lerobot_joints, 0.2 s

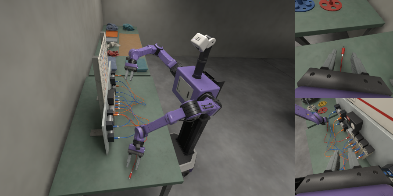R joints 141 69 55 111 114 61 -43, 525 -198 305, 39 64 -66, 85 -52 0, 28. L joints 120 19 21 87 -86 -67 -37, 639 362 53, 42 61 -67, 82 -57 0, 46. Torso joints 743. Base. Camera 771 780 954, -31 -71 -64, -94 33 8
{"right_j1.pos": 140.9, "right_j2.pos": 69.3, "right_j3.pos": 54.7, "right_j4.pos": 110.6, "right_j5.pos": 113.6, "right_j6.pos": 60.8, "right_j7.pos": -43.5, "right_grip.pos": 30, "left_j1.pos": 119.5, "left_j2.pos": 19.5, "left_j3.pos": 21.2, "left_j4.pos": 86.9, "left_j5.pos": -86.4, "left_j6.pos": -66.8, "left_j7.pos": -36.6, "left_grip.pos": 49, "t1.pos": 742.6, "forward.pos": 0.0, "left.pos": 0.0, "turn_left.pos": 0.0}

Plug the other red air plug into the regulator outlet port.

{"right_j1.pos": 140.8, "right_j2.pos": 69.2, "right_j3.pos": 54.7, "right_j4.pos": 110.6, "right_j5.pos": 113.6, "right_j6.pos": 60.8, "right_j7.pos": -43.5, "right_grip.pos": 30, "left_j1.pos": 117.9, "left_j2.pos": 19.8, "left_j3.pos": 21.0, "left_j4.pos": 85.0, "left_j5.pos": -87.5, "left_j6.pos": -65.4, "left_j7.pos": -37.7, "left_grip.pos": 30, "t1.pos": 742.6, "forward.pos": 0.2, "left.pos": 0.0, "turn_left.pos": 0.0}
